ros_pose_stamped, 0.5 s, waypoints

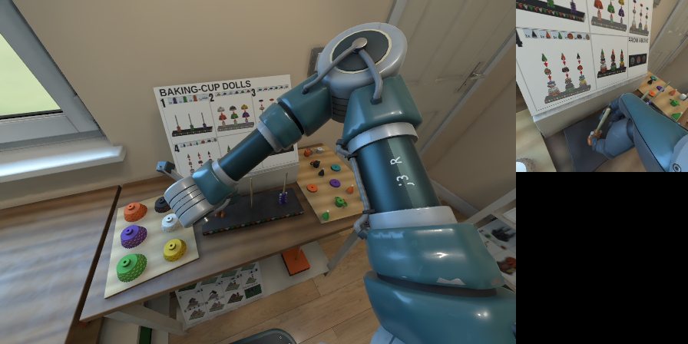R 477 19 859, 28 24 -93, 64 -77 0, 20, tips 15 22 124, 15 71 126, 6 44 74, -10 40 66, -21 39 59. Base. Head -14 43. Camera 133 -22 1281, 71 -18 -69, -25 -97 0
pose: {position: {x: 0.4766, y: 0.0188, z: 0.8594}, orientation: {x: -0.923, y: -0.336, z: -0.176, w: 0.064}}
gripper: {position: 0.0200}
thumb: {thumb_x: 0.0151, thumb_y: 0.0222, thumb_z: 0.1243}
index: {index_x: 0.0152, index_y: 0.0709, index_z: 0.1255}
middle: {middle_x: 0.0065, middle_y: 0.0436, middle_z: 0.0744}
ring: {ring_x: -0.0095, ring_y: 0.0403, ring_z: 0.0658}
little: {little_x: -0.0213, little_y: 0.0393, little_z: 0.0594}
base: {forward: 0.0000, left: 0.0000, turn_left: 0.000}
head: {pan: -0.251, tilt: 0.752}

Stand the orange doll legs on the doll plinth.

pose: {position: {x: 0.4767, y: 0.0177, z: 0.8310}, orientation: {x: -0.922, y: -0.340, z: -0.176, w: 0.065}}
gripper: {position: 0.0189}
thumb: {thumb_x: 0.0150, thumb_y: 0.0224, thumb_z: 0.1243}
index: {index_x: 0.0151, index_y: 0.0701, index_z: 0.1255}
middle: {middle_x: 0.0064, middle_y: 0.0437, middle_z: 0.0745}
ring: {ring_x: -0.0095, ring_y: 0.0399, ring_z: 0.0655}
little: {little_x: -0.0212, little_y: 0.0394, little_z: 0.0594}
